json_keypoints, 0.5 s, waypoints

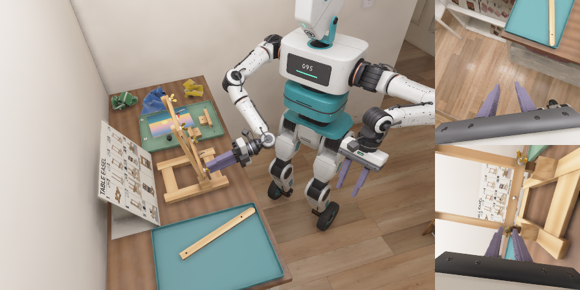R 662 -100 125, 85 -47 -22, -21 7 -97, 26. L 490 381 208, 26 -1 -97, -4 -100 0, 42. Base. Camera 1194 553 1042, -48 -54 -69, -69 72 -9
{"right": {"points": [559.8, -43.3, 151.2, 667.3, -101.4, 147.4, 657.4, -98.0, 102.1]}, "left": {"points": [458.8, 381.7, 324.2, 488.7, 349.8, 208.3, 491.3, 411.6, 208.4]}, "base": [0.0, 0.0, 0.000]}

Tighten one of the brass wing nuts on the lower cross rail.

{"right": {"points": [559.7, -43.4, 151.0, 666.1, -101.2, 142.3, 658.4, -98.5, 106.8]}, "base": [0.2, 0.0, 0.000]}
